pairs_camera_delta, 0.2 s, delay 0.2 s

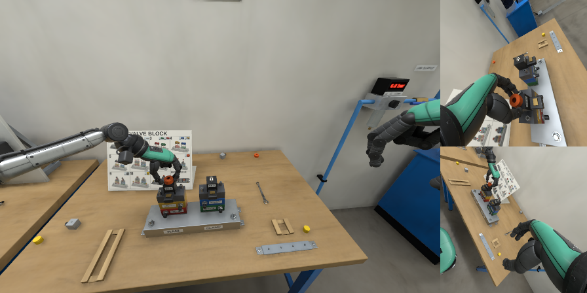R 297 35 245, 0 86 51, -60 -41 69, 54, tips 15 13 124, 24 81 125, 6 81 125, -10 40 66, -21 39 60. L -182 113 539, 0 86 51, -87 25 -42, 31, tips 15 -23 125, 24 -70 126, 6 -70 126, -9 -41 57, -22 -42 52. Base. Camera 600, 1 -85 -52

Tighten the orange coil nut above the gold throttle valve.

R: position x=+1 y=+0 z=+1 grip=+1 thumb thumb_x=+0 thumb_y=+0 thumb_z=+0 ring ring_x=+0 ring_y=+0 ring_z=-1 little little_x=+0 little_y=+0 little_z=+0 | L: position x=+2 y=+2 z=-1 rotation rx=+0.6 ry=-36.1 rz=-21.7 grip=+13 thumb thumb_x=+0 thumb_y=+7 thumb_z=+0 index index_x=+0 index_y=-7 index_z=+0 middle middle_x=+0 middle_y=-7 middle_z=+0 ring ring_x=-1 ring_y=+0 ring_z=+7 little little_x=+1 little_y=+3 little_z=+6 | base forward=+0 left=+0 turn_left=+0.0
